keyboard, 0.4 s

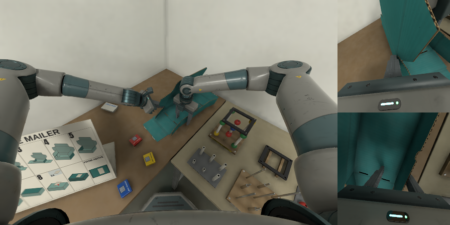R 88 610 453, 0 100 1, 77 0 -64, 70. L -37 565 526, 57 69 44, 46 18 -87, 0. Base. Head -2 50. Camera 628, 0 77 64, 100 0 0

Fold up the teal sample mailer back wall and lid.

R> d22 r60 s24 L> d1 f1 s1
